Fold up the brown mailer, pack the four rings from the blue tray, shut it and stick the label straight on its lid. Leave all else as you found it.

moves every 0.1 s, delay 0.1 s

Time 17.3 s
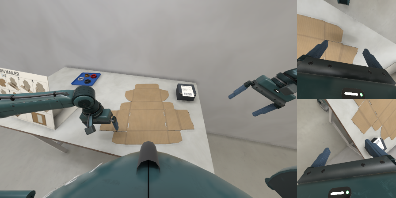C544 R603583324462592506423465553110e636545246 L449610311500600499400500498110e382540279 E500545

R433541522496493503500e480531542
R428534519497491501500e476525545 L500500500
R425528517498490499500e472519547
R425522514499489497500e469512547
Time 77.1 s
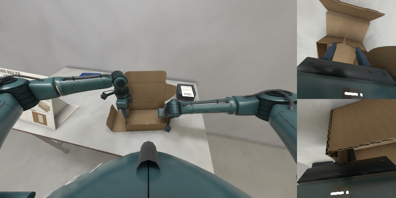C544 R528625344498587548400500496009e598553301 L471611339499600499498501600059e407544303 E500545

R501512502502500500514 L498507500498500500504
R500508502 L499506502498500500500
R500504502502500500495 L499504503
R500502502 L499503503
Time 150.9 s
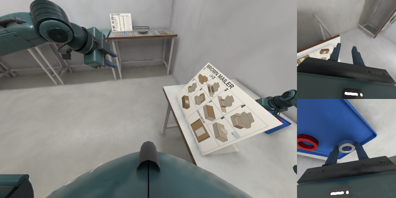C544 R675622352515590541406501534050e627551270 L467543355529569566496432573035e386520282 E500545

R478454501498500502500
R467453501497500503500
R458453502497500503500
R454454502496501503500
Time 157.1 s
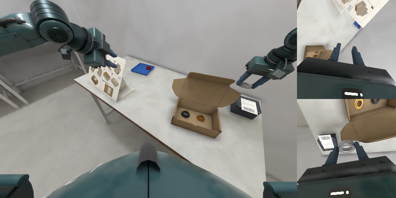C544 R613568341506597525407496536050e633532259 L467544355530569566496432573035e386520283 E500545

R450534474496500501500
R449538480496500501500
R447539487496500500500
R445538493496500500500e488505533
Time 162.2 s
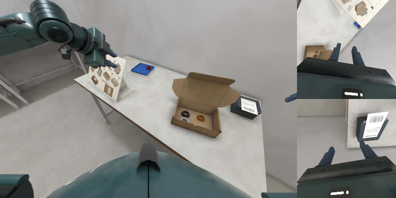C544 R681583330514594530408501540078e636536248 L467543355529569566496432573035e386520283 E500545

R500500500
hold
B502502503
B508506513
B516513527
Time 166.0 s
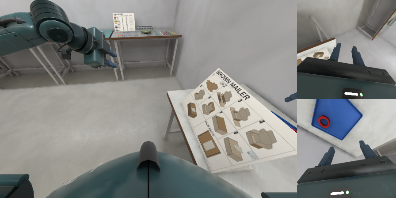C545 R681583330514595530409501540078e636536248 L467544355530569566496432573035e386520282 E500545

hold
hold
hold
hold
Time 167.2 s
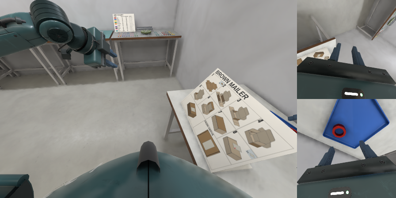C544 R697608317517592535409501541078e637539245 L467543355530569566496432573035e386520283 E500545

R509511493
hold
R500500500
hold
R500502500
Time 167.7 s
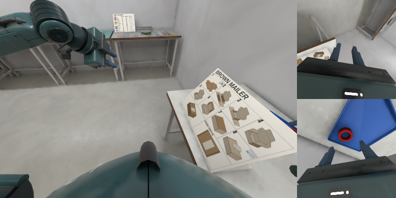C544 R700612314518591537409501541078e636541247 L467543355529569566496432573035e386520283 E500545

R499508501500498500500
R499515501500495500487
R499523501500493500500
R499527501500493500500
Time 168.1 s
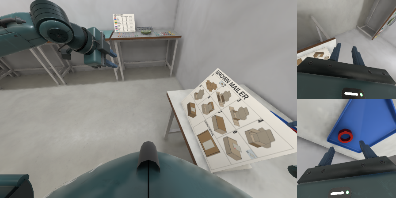C544 R700616315516591537407501537070e635544250 L467543355529569566496432573035e386520283 E500545

R499525501
R500518500500498500500
R500510500
hold
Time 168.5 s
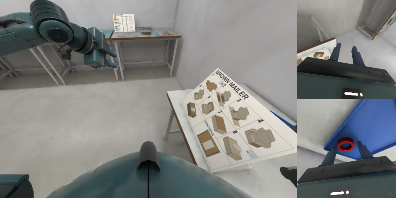C544 R700625315514591538405501532065e633549254 L467543355529569566496432573035e386520282 E500545

hold
R500500500500500500460
R500500500500500500460
R500500500500500500460
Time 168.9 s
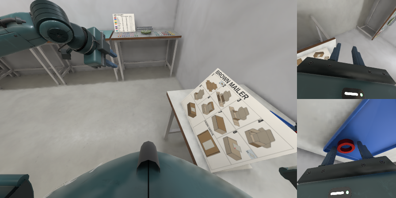C544 R700626315514591538405501532065e633550255 L467543355529569566496432573035e386520283 E500545

R500500500500500500460
R500500500500500500490
R500500500500500500490
R500500500500500500490
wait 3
R500493500
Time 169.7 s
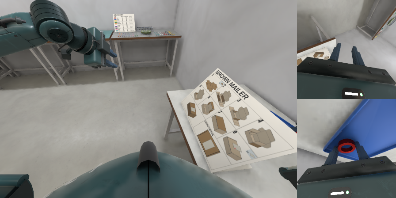C544 R700626315514591538405501532053e633550255 L467543355529569566496432573035e386520283 E500545

R499485501
R498471503
R494461507
R488454516499499501500
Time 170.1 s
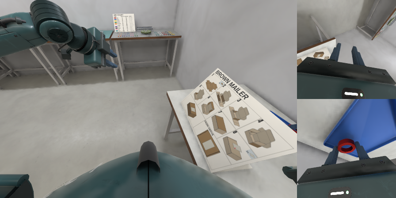C544 R699618316514591538405501532053e635546251 L467543355529569566496432573035e385520283 E500545

R481452525499497501500
R477451532498496500500
R475450535498497500500
R474450537498497501500e496490520
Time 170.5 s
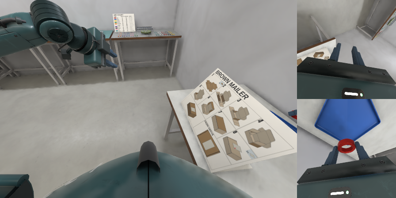C544 R691598326512592537404501528053e636539249 L467543355529569566496432573035e386520283 E500545

R474450536498496501500e495488525
R474450537498496500500
R474451536498497500500
R476456533498497501500
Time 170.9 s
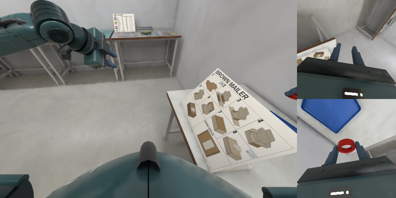C544 R680577342509593535403501523053e633535259 L467544355529569566496432573035e386520283 E500545

R480463527499497500500
R487476518499498500500
R494487509
R498495503
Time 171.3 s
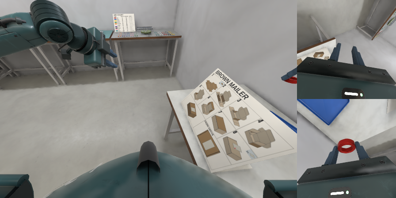C544 R673564351508594533402501520053e628529272 L467544355529569566496432573035e386520283 E500545

hold
hold
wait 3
R501501500
hold
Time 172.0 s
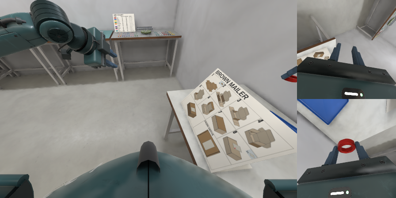C544 R673563352508594533402501520053e627528273 L467544355529569566496432573035e386520282 E500545

hold
hold
B497500498
B489499491
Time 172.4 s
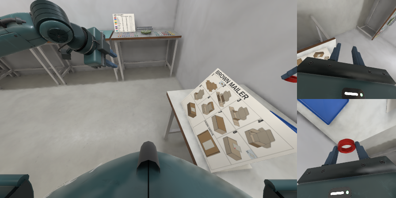C544 R673563352508594533402501520053e627528274 L467544355529569566496432573035e386520282 E500545

B477498482
B465498472
B454497464
B446497457
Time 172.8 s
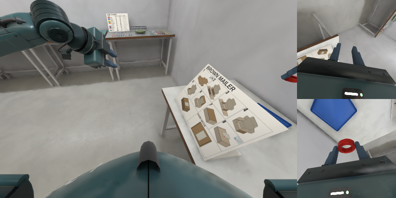C544 R673563352508594533402501520053e627528273 L467544355530569566496432573035e386520282 E500545

B439497452
B434497448
B431497445
B431497445
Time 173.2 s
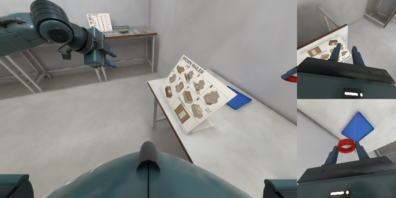C544 R673563352508594533402501520053e625528279 L467544355529569566496432573035e384520284 E500545

B434498447
B438498450
B444498455
B452497462
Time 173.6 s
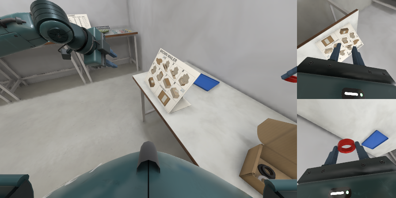C544 R673563352508594533402501520053e627528274 L467543355529569566496432573035e386520283 E500545

B463497470
B474498478
B486499488
hold
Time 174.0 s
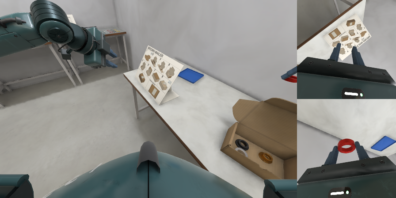C544 R673563352508594533402501520053e626528275 L467543355529569566496432573035e385520283 E500545

hold
hold
hold
hold
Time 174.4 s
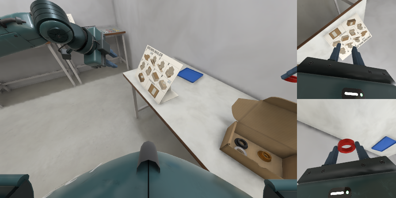C544 R673563352508594533402501520053e627528273 L467544355529569566496432573035e386520282 E500545

hold
hold
hold
B499497494
B498492483
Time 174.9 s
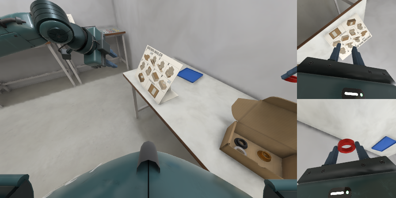C544 R673563352508594533402501520053e627528274 L467544355529569566496432573035e386520283 E500545

B497486470
B495481458
B493476448
B492472439
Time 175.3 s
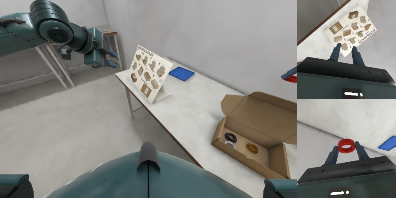C544 R673563352508594533402501520053e627528273 L467544355530569566496432573035e386520282 E500545

B491469431
B490466425
B489464421
B489463419
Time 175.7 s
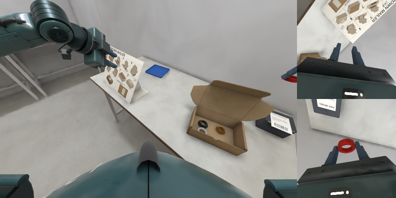C544 R673563352508594533402501520053e627528273 L467544355530569566496432573035e386520282 E500545

B489464419
B489465421
B489467426
B491470432
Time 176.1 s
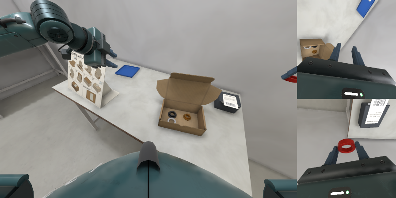C544 R673563352508594533402501520053e626528273 L467544355529569566496432573035e385520282 E500545

B492473441
B494477450
B495482461
B497488472
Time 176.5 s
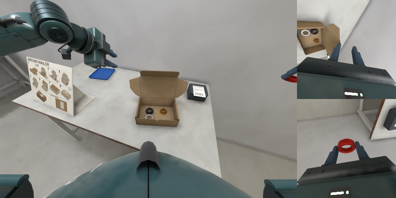C544 R673563352507594533402501520053e626528273 L467544355529569566496432573035e385520283 E500545

B498493485
hold
hold
hold
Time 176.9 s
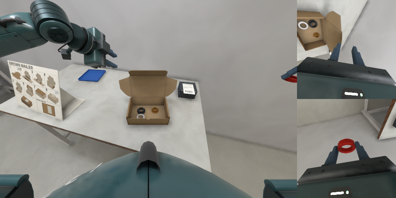C544 R673563352508594533402501520053e626528274 L467543355529569566496432573035e385520283 E500545

hold
hold
R491502499
R479505498499499500500
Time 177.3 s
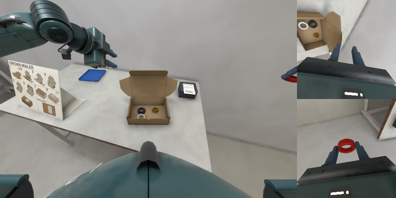C544 R673563352508594533402501520053e627528274 L467543355529569566496432573035e385520283 E500545

R463510496498498500500
R449513495498498501500
R439516494498498501500
R435516494498497501500
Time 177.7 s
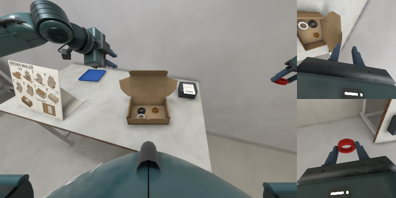C544 R659567351508595531402502518053e631532264 L467544355529569566496432573035e385520282 E500545

R433517494497497501500
R433517494497497501500
R433517495497497501500e500501503
R434516495497497502500e498500508
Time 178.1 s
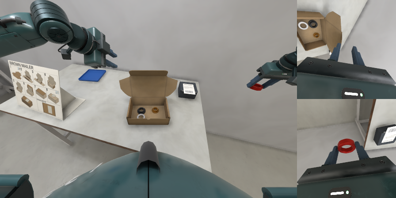C544 R632574348507596528401502515053e634535259 L467544355529569566496432573035e386520283 E500545

R434516495e496501514
R435517495497498501500e494503517
R435517495497497500500e491503522
R434516494497497501500
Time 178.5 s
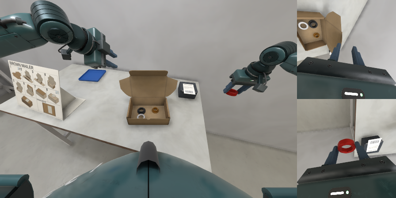C544 R605581346504597525401502512053e632535263 L467544355529569566496432573035e386520283 E500545

R434516494498497501500
R434516494498497501500
R434517495497497501500
R435517495e472507538
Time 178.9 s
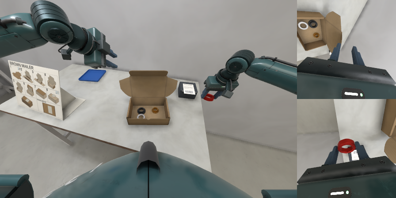C544 R578588343503597522400501507053e626538275 L467544355529569566496432573035e386520283 E500545

R435517494498498500500e468506538
R435516494498497500500e465505537
R435517494497497501500
R435517495497497501500
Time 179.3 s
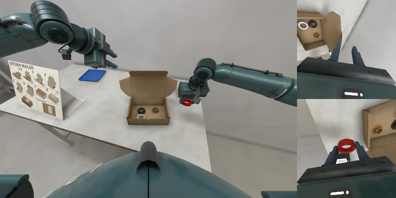C544 R550595341502598519400502504053e613541291 L467544355529569566496432573035e386520283 E500545

R436517494498497501500
R439519495498498501500
R451525496499498501500
R465533497e469516510
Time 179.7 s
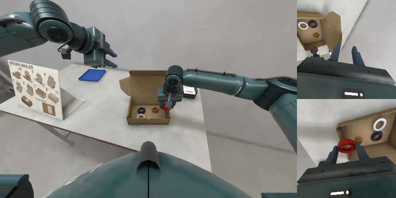C544 R524602339501599515400501500053e594546304 L467543355529569566496432573035e386520283 E500545

R481541498e482518503
R493544499500500500500e492520498
R500539499e495519497
R501528500
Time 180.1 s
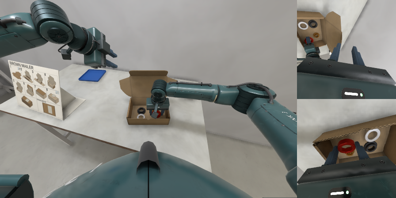C544 R514618338501599514400501499053e584554306 L467544355529569566496432573035e386520283 E500545

R500517500
R500509500500500500514
R501505500499500500512
hold
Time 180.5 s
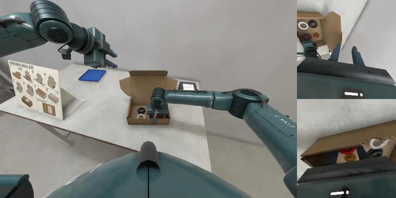C544 R514626338501599514400501499054e583558305 L467543355529569566496432573035e386520283 E500545

R500500500
hold
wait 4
R499499500
hold
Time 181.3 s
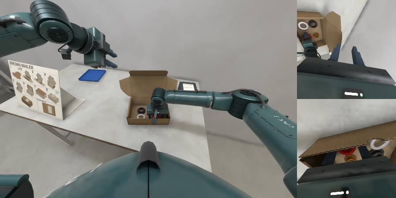C544 R514627338501599513400501499065e583558305 L467543355529569566496432573035e386520283 E500545

hold
hold
R501492500 L499506504494500500500
R501482500 L497513509487500501507
R501467501 L494524518478500502500
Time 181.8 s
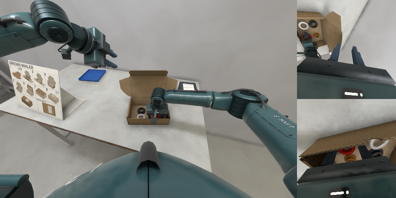C544 R514626338501599513400501499065e583558305 L466544356529571564496434575035e386520283 E500545

R501456501500499501500 L492531523470501502509
R505454504500495501500e510476502 L491533524468501502500
R510458506500491501500e513476500 L491530522469501502500
R515463509500487502495e517478497 L492526520472500502500
